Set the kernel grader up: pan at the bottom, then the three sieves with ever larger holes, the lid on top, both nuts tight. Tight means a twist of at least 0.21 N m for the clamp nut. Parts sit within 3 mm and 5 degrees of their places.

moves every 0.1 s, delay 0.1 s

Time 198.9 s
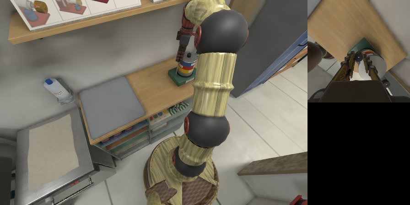C558 R546638424497600505543497590028e540542319

R499498498498561504500
R499498497498561504500
R499498497497561504500
R499498497497561504500
R499498497497561504500
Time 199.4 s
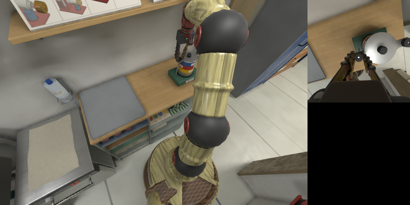C558 R546638424498600504599501511028e539542319

R499498497498561505500
R499498497499561505500
R498498498499561504500
R498498498499561504500
R498498498499561504500
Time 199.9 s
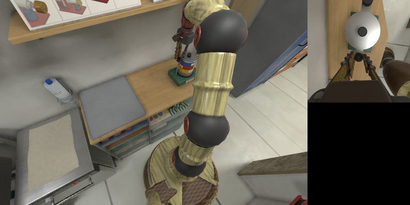C558 R546638424498600503553504416028e539542319

R498498498499561504500
R498498498499561504500
R498498498499561504500
R498498498498561503500
R498498498498561503500
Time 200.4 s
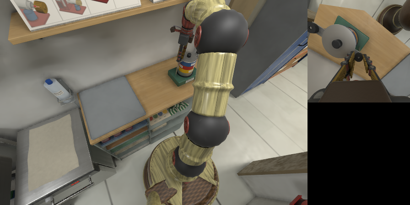C558 R546638424497600504438502421028e539542319

R499498498498561503500
R499498498498557504514
R499498498498536503512
R499498498499514502500
hold
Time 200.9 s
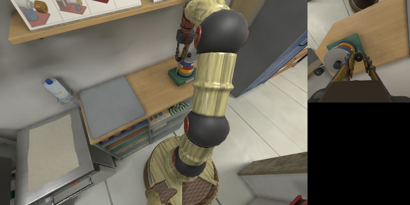C558 R546638424498600504401499487028e539542319

hold
hold
hold
R500499499
hold
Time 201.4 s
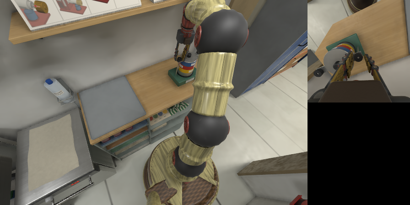C558 R546638424497600504401497487040e540542320

hold
hold
R500498499501475499500
R500498500502450497500
R500498499502440497500
R499498498502439497500
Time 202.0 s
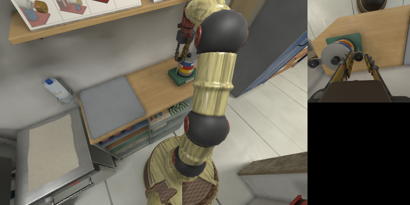C558 R546638424497600504411499454040e540542320

R500498498502439497500
R500498499502439497500
R500498499501439497500
R499498499501439497500
R499498498502439497500
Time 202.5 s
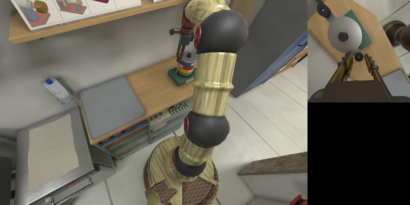C558 R546638424498600504514504401040e540542320

R499498498502439498500
R500498498501440498500
R500498499501440497500
R500499499502439497500
R499498498502439497500
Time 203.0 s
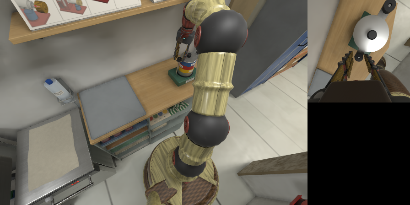C558 R546638424497600504595504469040e540542320

R500498498502439497500
R500498498502439497500
R500498499502439497500
R499498499502440497500
R499498499501440497500
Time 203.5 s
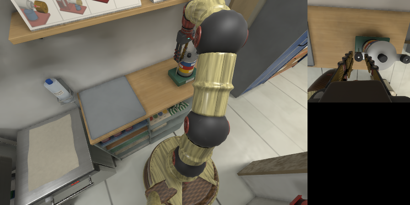C558 R546638424497600504569499572040e540542320

R499498498501439497500
R500498498502439497500
R500498498502439497500
R500498498502439497500
R499498499501439498500
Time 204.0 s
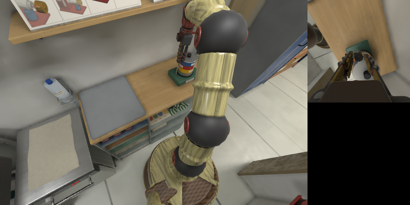C558 R546638424498600504465495594040e540542320

R499498499501439498500
R499498499502444497460
R500498498502464498500
hold
R500498498500498500500
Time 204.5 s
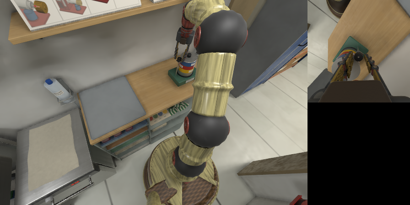C558 R546638424498600504406496533040e540542319

hold
hold
hold
hold
hold
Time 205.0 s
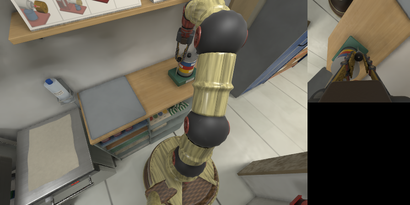C558 R546638424498600504406496533028e540542320

hold
hold
hold
R499498499500525501500
R499498499499550502500
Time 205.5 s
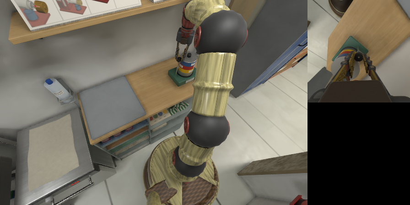C558 R546638424498600504411496545028e540542320

R499498499499560503500
R499498499499561504500
R499498499499561504500
R499498499499561504500
R499498499499561503500
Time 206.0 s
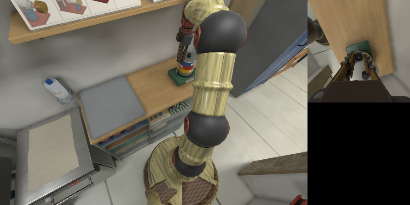C558 R546638424498600504501496600028e539542320

R499498499499561503500
R499498499499561503500
R499498499499561504500
R499498499499561504500
R499498499499561504500
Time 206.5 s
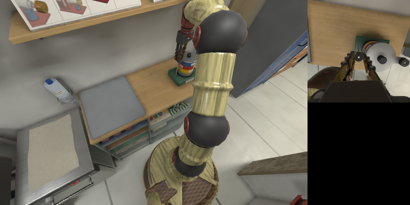C558 R546638424499600504590499543028e539542320

R499498499499561504500
R499498499499561505500
R499498499499561505500
R500498499500561505500
R500498499500561504500
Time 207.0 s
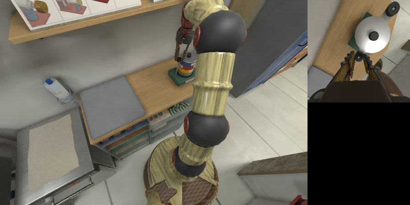C558 R546638424499600503584502447028e539542320

R500498499500561504500
R499498499500561504500
R499498499500561503500
R499498499500561503500
R499498499500561503500
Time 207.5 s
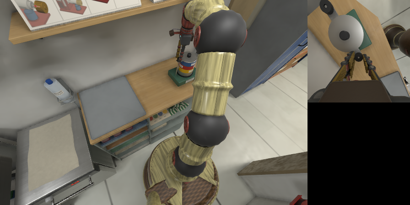C558 R546638424498600504478503403028e540542320

R500498499499561503500
R500498499499561503500
R500498499499561503500
R500498499499557503515
R500498499499536503512
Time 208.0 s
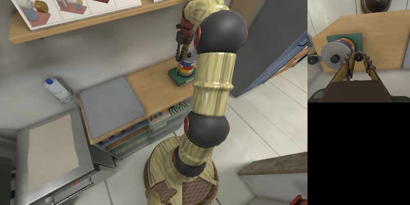C558 R546638424499600504403500476028e540542320

hold
R500498499500502501500
hold
hold
hold
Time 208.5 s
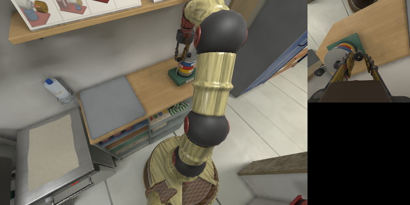C558 R546638425498600504401499488040e540542320

hold
hold
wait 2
R499498498501476500500
R498498497501452499500
R499498497502442498500
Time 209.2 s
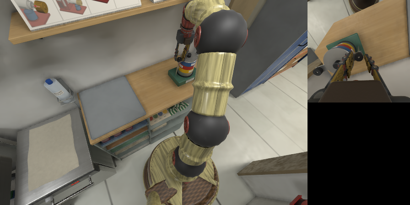C558 R546638424497600504403498475040e540542320

R499498498502441497500
R500498499502441497500
R499498499502441497500
R500499498502442497500
R500498498502442497500
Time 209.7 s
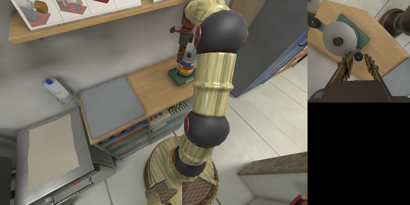C558 R546638424497600504487504401040e540542319

R500498498501441498500
R499498499501441498500
R499498499502441497500
R500498498502441497500
R500498498502441497500
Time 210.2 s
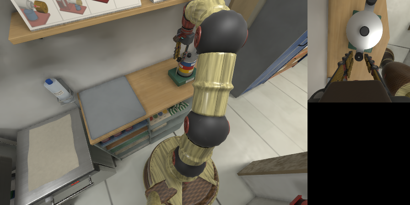C558 R545638424497600504574505433040e540542319

R500498499502442497500
R499498499502442497500
R499498498502441497500
R499498498502441497500
R500498498502441497500
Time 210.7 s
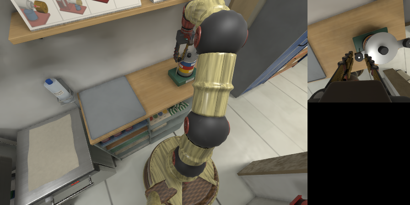C558 R546638424497600504590501544040e540542319

R500498499501441497500
R500498499501445498500
R499499499501466499500
R499498498501487499500
hold
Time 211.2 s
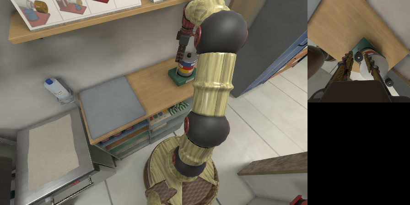C558 R546638424497600504526497596040e540542319

hold
R500499499500501500460
R500499499
hold
hold
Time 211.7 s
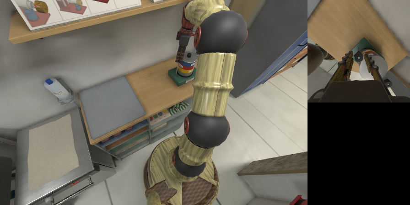C558 R546638424497600504526497596040e540542319

hold
hold
hold
hold
hold
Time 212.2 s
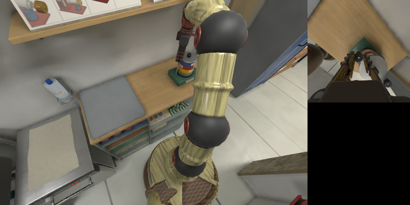C558 R546638424497600504526497596029e540542319

hold
R500498498500504500500
R500499498499524501500
R501499498499546502500
R501499498498558503500
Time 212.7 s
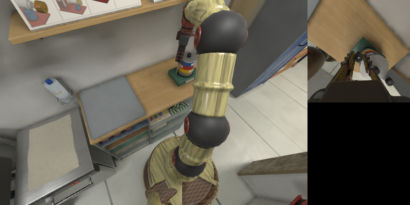C558 R546638424498600504540497592028e540542319

R501499497498560503500
R500499497498561504500
R500499497498561504500
R500499497498561504500
R500498497498560504500
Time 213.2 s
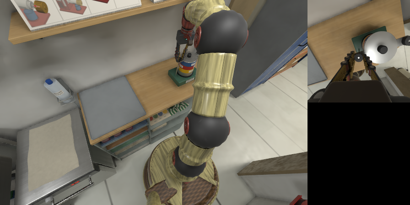C558 R546638424498600505600502508028e540542319

R499498498498560504500
R499498498498561504500
R499498498499561504500
R499498498500560504500
R499498498500560504500
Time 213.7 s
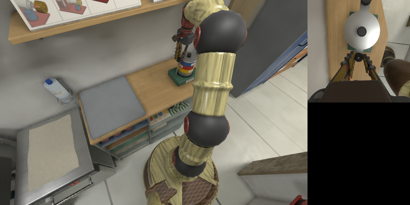C558 R546639424498600503551503414028e539542320

R499498498500561504500
R499498498499561503500
R499498498499561503500
R500498498499561503500
R500498498499559503500
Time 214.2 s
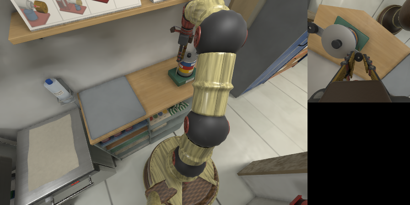C558 R546638424498600504438502421028e540542319

R500498498499549502500
R500499497499537502500
R500498499499524501500
R500498498499515501500
R500498498500508500500
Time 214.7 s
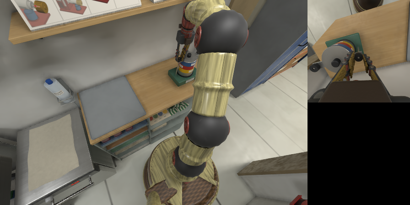C558 R546638424497600504403498478028e540542319

R500498498500505500500
hold
hold
R500498498500501500514
hold
hold
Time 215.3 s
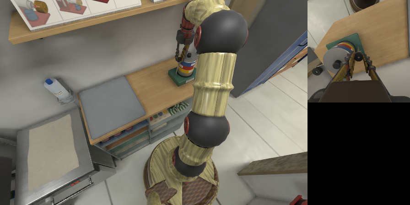C558 R546638424498600504402498483028e540542319

hold
hold
hold
R499499498
hold
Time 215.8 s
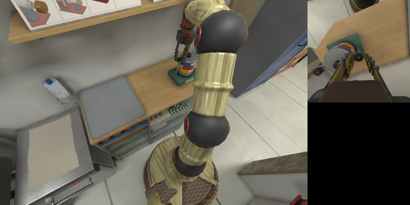C558 R546638424498600504401498483042e540542320

hold
hold
R500486499
R501474499500499500500
R507469499500494500500
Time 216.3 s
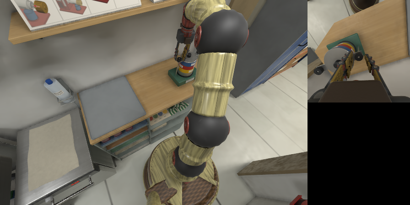C558 R546634424498600504401498483042e540541318

R514474499500487500500
R520482501501475499500
R521491503501464498500
R519496503501457498500
R517497504501454498500
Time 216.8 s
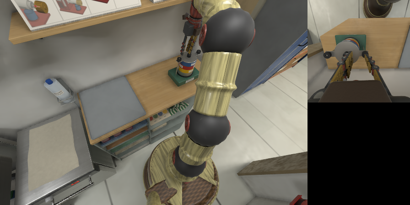C558 R555626426497600504422500437042e543541320

R516496504501453497500
R515497504502453497500
R514498504502453498500
R513498504501453498500
R513498505501453497500
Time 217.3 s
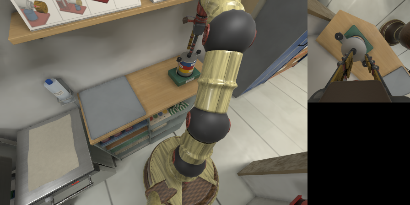C558 R563626429497600504497504400042e546543323

R513498506502453497500
R513498505502453498500
R513499505501453498500
R513499506501453498500
R513499507502452497500
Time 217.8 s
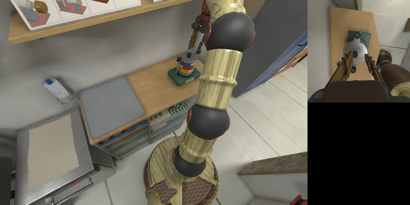C558 R571626432497600504574505433042e549547327

R514498508502452497500
R514498508502453497500
R515500510501456498500
R515502512501459498500
R515506516501468498500
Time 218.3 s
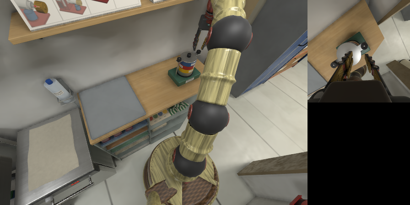C558 R579627438497600504599503510042e553552334

R514510517501478499500
R510519511501489499500
R505525504
R501521499
R499512498501500500500
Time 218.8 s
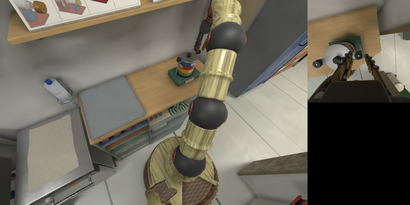C558 R583636443497600504595502531042e556557339

R499504498
hold
hold
hold
R500498499500500500460
R500498499500500500460
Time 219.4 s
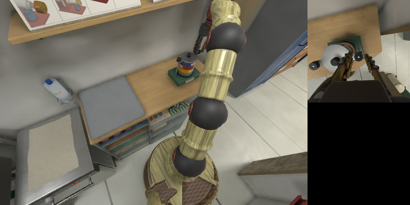C558 R583639444497600504595501531042e556558339

R499498498500500500460
R499498498
R499498498500500500463
hold
hold
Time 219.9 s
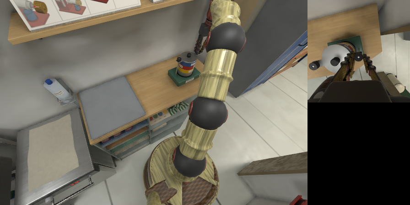C558 R583639444497600504595502531028e556558339

hold
R499498499500512500500
R499498499499533501500
R499498499499549502500
R500498500499554503500
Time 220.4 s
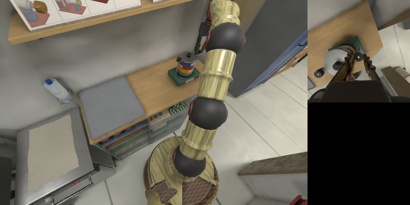C558 R583639444499600504600502491028e556558340

R500498500499555504500
R500498499500555504500
R500498499500555503500
R500498499500555503500
R500498499500555503500
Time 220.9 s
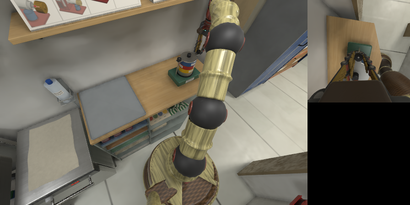C558 R583639444498600503547504412028e556558340

R500498499500555503500
R500498499500555503500
R500498499500556503500
R500498499500556502500
R501498498499556502500
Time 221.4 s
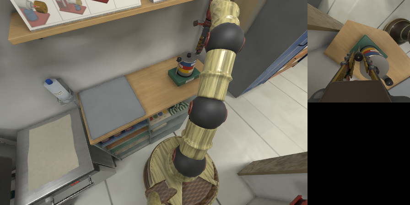C558 R583639444498600504452502412028e556558340

R500498498499556502500
R501498498499556503500
R500498499500551502500
R500498499500540502500
R500498498500528500500
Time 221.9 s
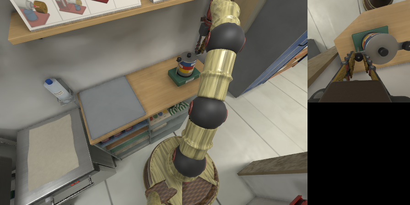C558 R583639444497600504402498483029e556558340

R500498499500519501500
R500498499500512501500
R501498499500507500500
hold
R501498498500502500500
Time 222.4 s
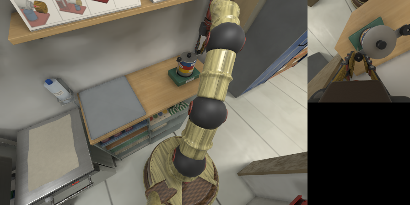C558 R583639444498600504400498502028e556558340

hold
hold
R500498498500501500515
R500498498500501500514
hold
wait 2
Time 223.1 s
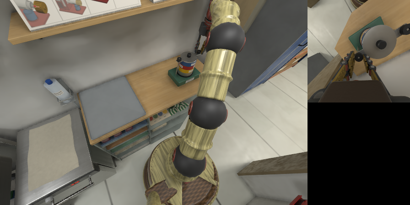C558 R583639444498600504400497503036e556558340

hold
hold
hold
hold
R500498499
hold
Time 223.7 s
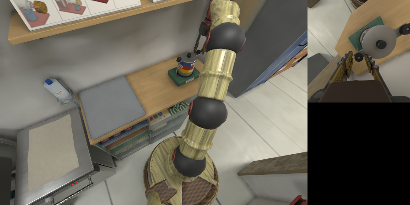C558 R583639444498600504400497503042e556558340

hold
hold
R499487498
R500476497
R502468494
R505469487
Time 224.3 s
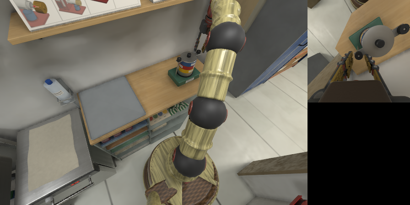C558 R583632444498600504400497503042e556556339

R511475477500503500500
R517483466500506500500
R520491460500508500500
R521494458500508500500
R518497463
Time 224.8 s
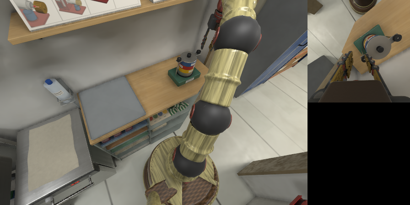C558 R590624431498600505401497511042e557548328

R515497471500502500500
R510498481
R505498488
R502499493499500499500
hold
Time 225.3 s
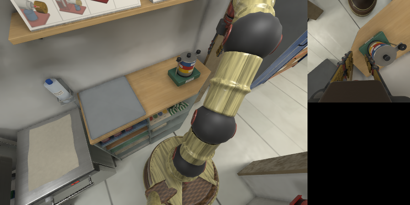C558 R597623418498600505401497515042e557542318

hold
hold
hold
hold
hold
